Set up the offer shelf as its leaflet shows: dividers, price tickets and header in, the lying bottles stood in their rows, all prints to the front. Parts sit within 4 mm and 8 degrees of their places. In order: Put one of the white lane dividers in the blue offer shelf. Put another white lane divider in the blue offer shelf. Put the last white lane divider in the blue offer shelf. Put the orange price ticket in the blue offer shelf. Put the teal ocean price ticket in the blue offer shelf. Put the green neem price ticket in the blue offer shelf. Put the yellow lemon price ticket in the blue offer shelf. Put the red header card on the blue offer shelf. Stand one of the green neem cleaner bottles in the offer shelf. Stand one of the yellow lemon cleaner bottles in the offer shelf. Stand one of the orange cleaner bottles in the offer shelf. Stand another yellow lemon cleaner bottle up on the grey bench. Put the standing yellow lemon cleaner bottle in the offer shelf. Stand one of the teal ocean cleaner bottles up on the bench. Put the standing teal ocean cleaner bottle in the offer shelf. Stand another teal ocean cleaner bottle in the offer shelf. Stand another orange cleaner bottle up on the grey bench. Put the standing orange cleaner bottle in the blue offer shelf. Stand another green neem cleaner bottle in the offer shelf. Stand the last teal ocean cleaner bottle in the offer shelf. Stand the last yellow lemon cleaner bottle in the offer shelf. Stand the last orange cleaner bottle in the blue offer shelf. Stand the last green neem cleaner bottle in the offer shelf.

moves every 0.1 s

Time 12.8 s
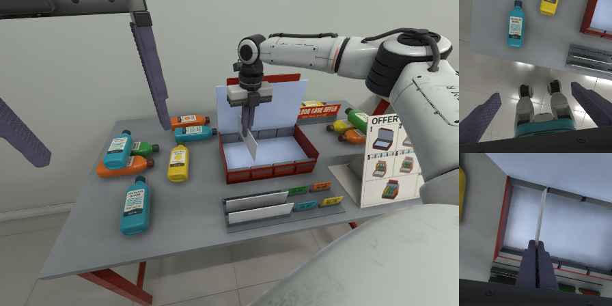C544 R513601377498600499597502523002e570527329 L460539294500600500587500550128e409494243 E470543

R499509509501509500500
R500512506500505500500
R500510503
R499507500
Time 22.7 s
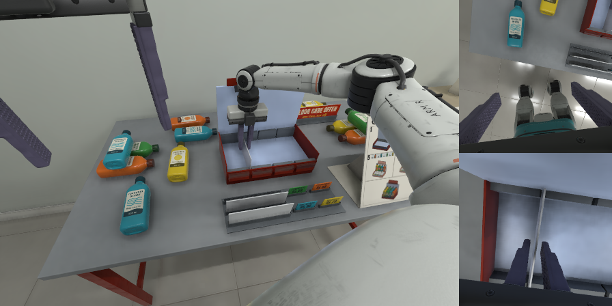C544 R512620381498600500599502516020e566536330 L460539294500600500587500550128e409494243 E470543

R500494500
R500487500
R500476500
R501469498500499500500e504484498
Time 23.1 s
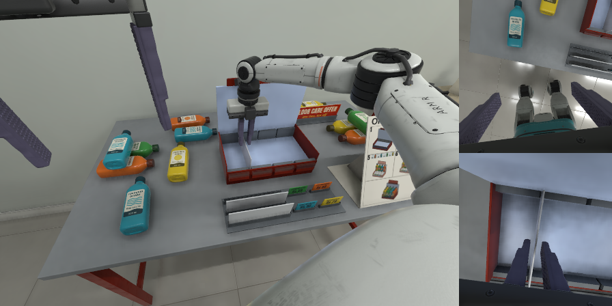C544 R512612381498600500599502517020e566534330 L460539294500600500587500550128e409494243 E470543

R501473491500493500500
R502483483500486500500
R502492479500483500500
R503497478500482500500
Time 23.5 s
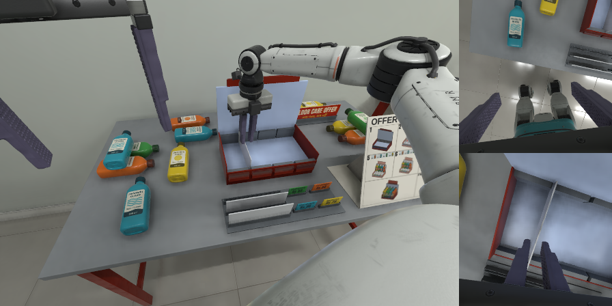C544 R513606374498600500593502536020e572530328 L460540294500600500587500550128e409494243 E470543

R503499478500482500500
R502500478499482500500
R502501478499481500500
R503501478499482500500
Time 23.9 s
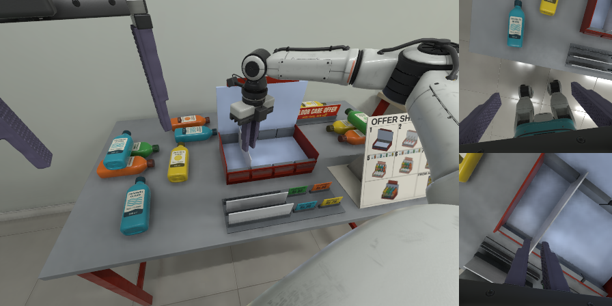C544 R514606364498600499579502561020e579530326 L460540294500600500587500550128e409494243 E470543

R504500477500482500500e511497495
R503500477500482499500
R503500477500482500500
R503500478499482500500
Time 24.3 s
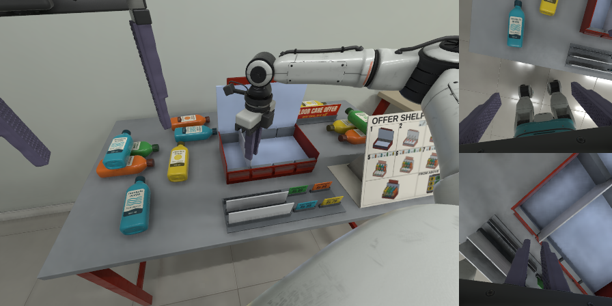C544 R516605354498600499560502580020e584529324 L460539294500600500587500550128e409494243 E470543

R503500478499482500500
R502500478499482500500
R503500478500482500500
R503501477500482499500
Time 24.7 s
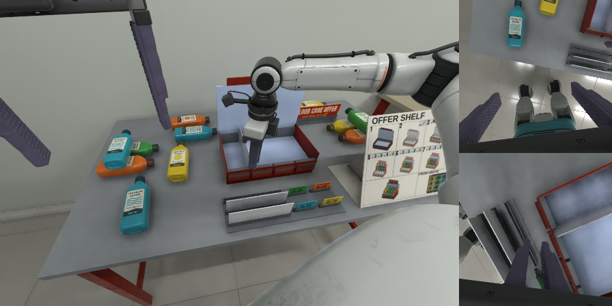C544 R517605344499600499535501593020e588530322 L460539294500600500587500550128e409494243 E470543

R503500477500482499500
R503500477499482500500
R503500478499482500500e507498496
R503501478499482500500
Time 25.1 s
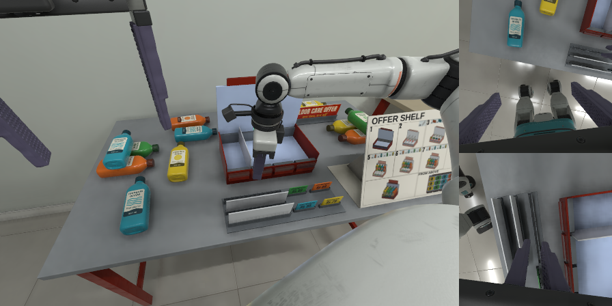C544 R518605335500600499508501600020e591530320 L460539294500600500587500550128e409494243 E470543

R503502477500482500500
R503506478500483500500
R502520484500487500500
R501534489499492500500
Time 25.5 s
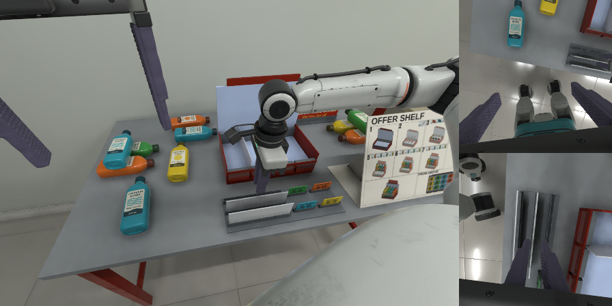C544 R519612326500600499486501599020e593532320 L460539294500600500587500550128e409494243 E470543

R500537495499496500500
R500533499e494507504
R500527500
R500520500
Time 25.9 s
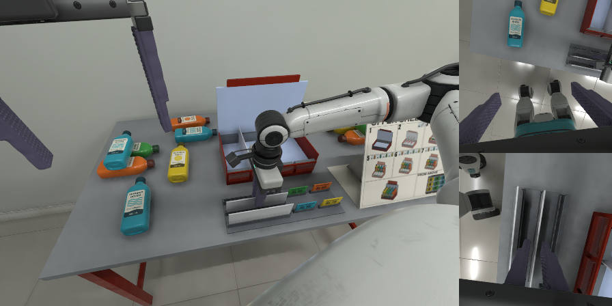C544 R519626326500600498484502599020e591536321 L460540294500600500587500550128e409494243 E470543

R500514501
R500508501
R500503500
hold
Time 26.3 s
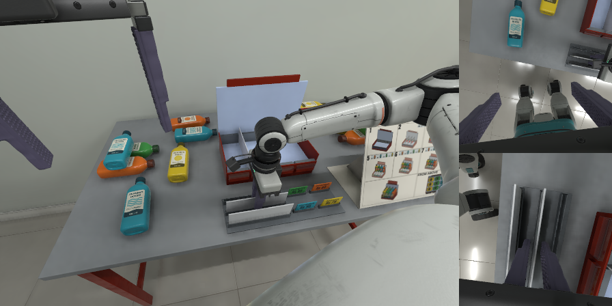C544 R519629326500600498484502599020e591538322 L460540294500600500587500550128e409494243 E470543

hold
R500500500
R500500500500500500480
hold
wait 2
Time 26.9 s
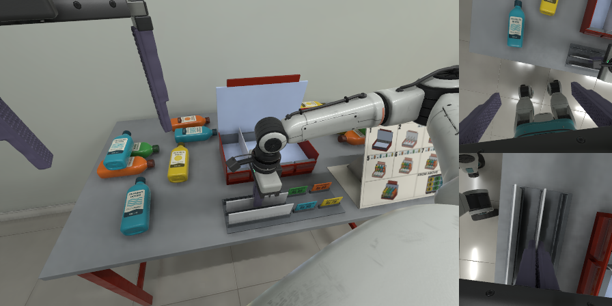C544 R519629326500600498484502599002e591538322 L460540294500600500587500550128e409494243 E470543

hold
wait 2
R500496500
R500492500
R500484500
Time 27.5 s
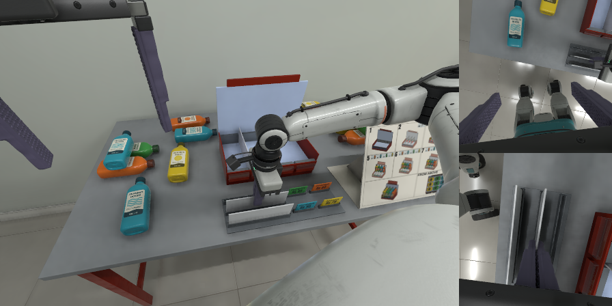C544 R519627326500600498484502599002e591537321 L460540294500600500587500550128e409494243 E470543

R500476500
R500468499
R500461499
R500456500
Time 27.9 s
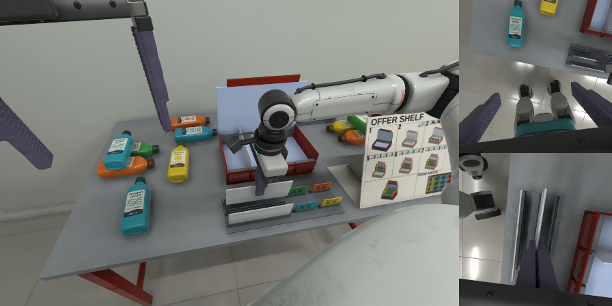C544 R519611326500600498484501599002e593534320 L460540294500600500587500550128e409494243 E470543

R501454501500501499500e503484496
R503462507500506499500
R504474515499512500500
R505487521499516500500
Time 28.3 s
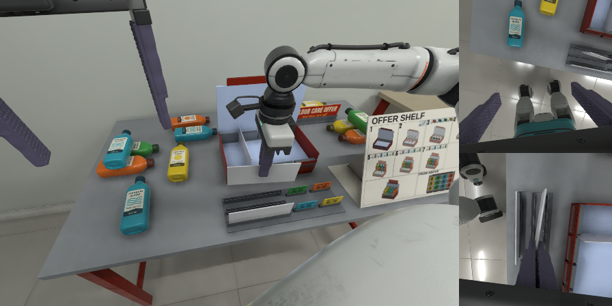C544 R520596330499600498496502600002e595528318 L460539294500600500587500550128e409494243 E470543

R505496523500517500500
R505500523501518499500
R506500523501518499500
R506500523500518500500
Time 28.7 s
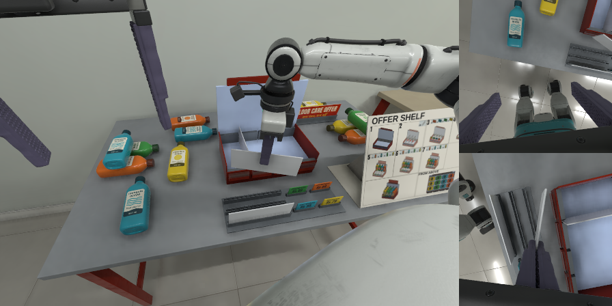C544 R523596340500600498523502597002e595528318 L460539294500600500587500550128e409494243 E470543

R506499523500518501500
R505499523501517500500e499497501
R505500523501517500500
R505500523500518500500
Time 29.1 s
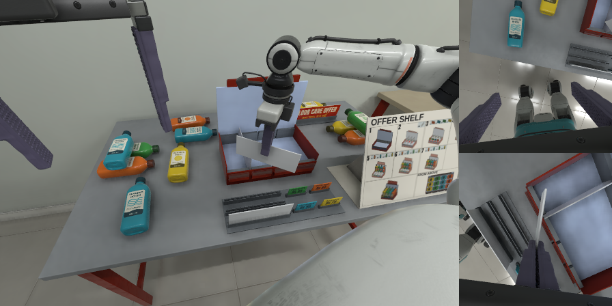C544 R525596350499600498548502587002e594529319 L460540294500600500587500550128e409494243 E470543

R506501523500518500500
R506500523501518500500
R505499522501518500500
R505499522500518500500
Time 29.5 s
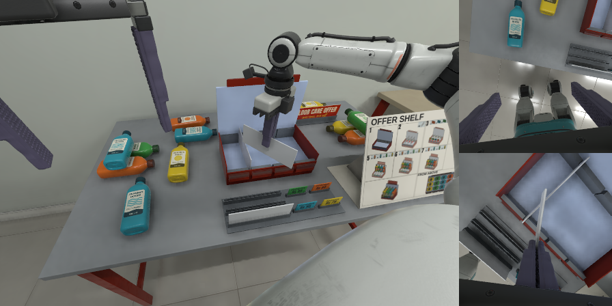C544 R528596360498600498570502571002e592529320 L460540294500600500587500550128e409494243 E470543

R506500523500517500500
R506500523501517500500e493496503
R506500522501518500500
R506499522500518500500
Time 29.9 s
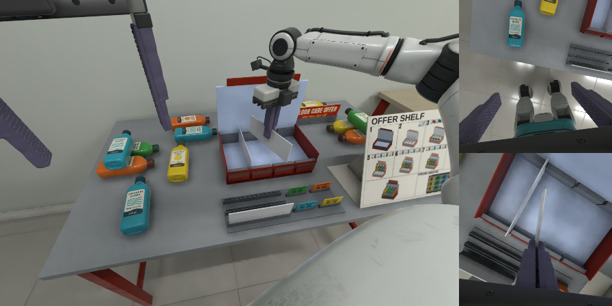C544 R531596370498600499587503549002e589527321 L460539294500600500587500550128e409494243 E470543

R505500523500518500500
R505500523501518499500
R506501522501517499500
R505506521500515500500
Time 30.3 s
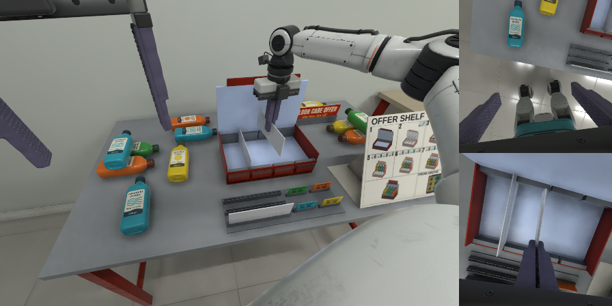C544 R533596379498600499597502525002e584527324 L460539294500600500587500550128e409494243 E470543

R504512518500512500500
R502519512501507500500
R500522506
R500517503
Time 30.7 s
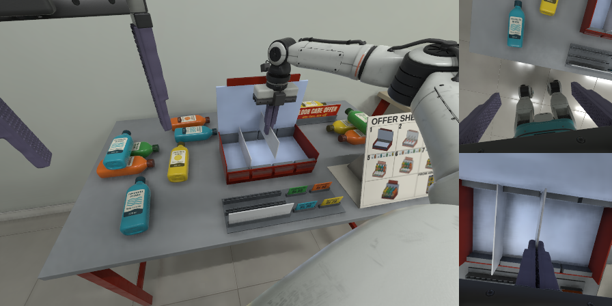C544 R533604384498600500599502516002e581530326 L460539294500600500587500550128e409494243 E470543

R500510501
R500505500
Re499497501
R500500500
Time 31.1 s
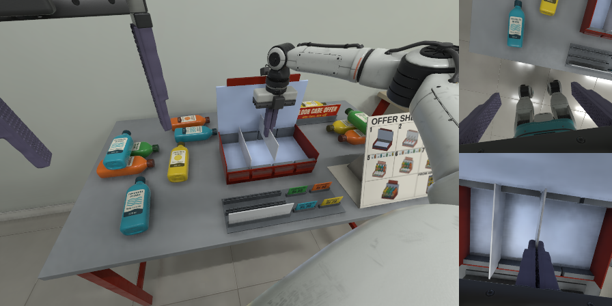C544 R534606384498600500599502516002e581531326 L460539294500600500587500550128e409494243 E470543

hold
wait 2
R499501501
R498504502
R498506502
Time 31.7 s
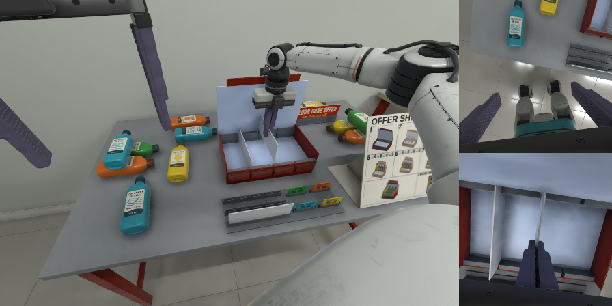C544 R533607385498600500599502516002e580531326 L460539294500600500587500550128e409494243 E470543

R499507502
R500508501
R500509500
R500510500
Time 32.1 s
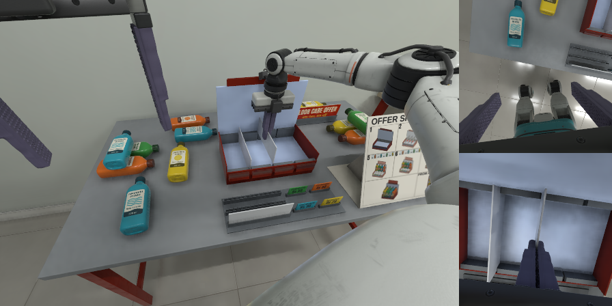C544 R533611385498600500599502516002e579532327 L460539294500600500587500550128e409494243 E470543

R500510500
R500509500
R500509500
R500510500
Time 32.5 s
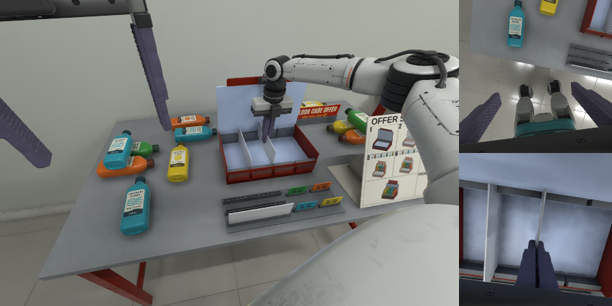C544 R533615385498600500599502517002e579534327 L460539294500600500587500550128e409494243 E470543

R499510500
R499509500
R500508500
R500507500
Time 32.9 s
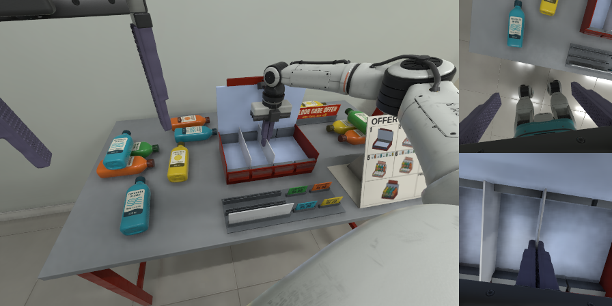C544 R533619385498600500599502517002e578536327 L460539294500600500587500550128e409494243 E470543

R500505500
R500503500
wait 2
R500502500500500500518
R500501500
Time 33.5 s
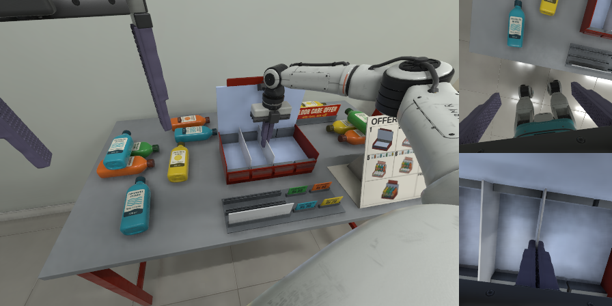C544 R533620385498600500599502517002e578536327 L460540294500600500587500550128e409494243 E470543

R500500500
hold
hold
hold
hold
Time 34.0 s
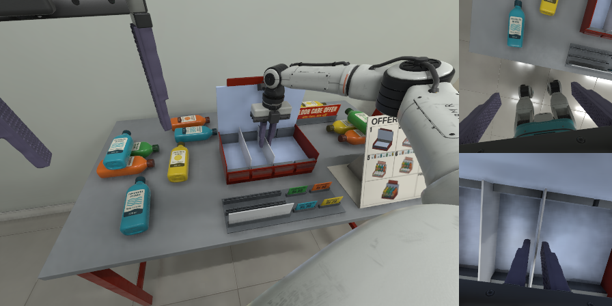C544 R533620385498600500599502517020e578536327 L460539294500600500587500550128e409494243 E470543

R500495500
R500488500
R500477500
R500469498e503485498
